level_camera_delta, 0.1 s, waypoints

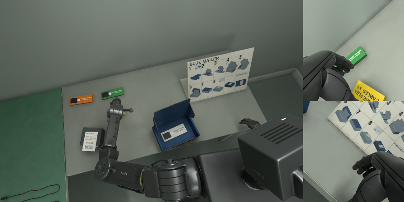R 522 1064 275, -11 99 6, -35 -9 93, 76, tips 13 -5 105, 18 84 105, 4 84 105, -10 84 102, -23 83 88. L -226 1041 414, 0 100 0, 29 0 -96, 81, tips 13 8 104, 17 -85 105, 4 -86 106, -10 -86 102, -23 -84 88. Base. Camera 1947, -3 92 40, 100 3 0

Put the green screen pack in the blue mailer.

R501500501500499500499t500500500i500500500m499500500r500500500l500500500 L499501502500500500500t500501500m500500500r500500500l500499499 B568549485
